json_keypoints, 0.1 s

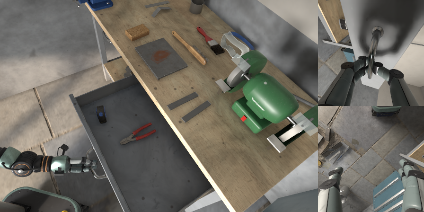R 656 -237 205, 0 0 -100, 0 100 0, 126, tips 0 -75 146, 12 74 147, -12 74 147. L 348 311 50, 93 29 -21, 17 17 97, 0, tips 0 1 143, 12 0 144, -12 -1 145. Camera 581 130 870, -5 53 -84, 97 23 9
{"right": {"points": [656.2, -236.8, 324.7, 655.9, -310.1, 204.9, 656.0, -164.0, 204.6], "thumb": [0.0, -74.9, 145.6], "index": [11.5, 73.6, 146.7], "middle": [-11.5, 73.6, 146.7]}, "left": {"points": [236.4, 275.7, 75.2, 349.9, 312.6, 59.4, 346.5, 309.3, 40.0], "thumb": [0.0, 1.3, 142.8], "index": [11.5, 0.4, 144.3], "middle": [-11.5, -1.2, 145.0]}}

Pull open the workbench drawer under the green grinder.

{"right": {"points": [656.3, -236.9, 324.6, 656.2, -310.1, 204.7, 656.2, -164.0, 204.6]}, "left": {"points": [227.5, 266.7, 75.1, 341.4, 302.6, 59.6, 338.1, 299.1, 40.2], "thumb": [0.0, -21.8, 126.8], "index": [11.5, 18.5, 133.7], "middle": [-11.5, 18.5, 133.3]}}
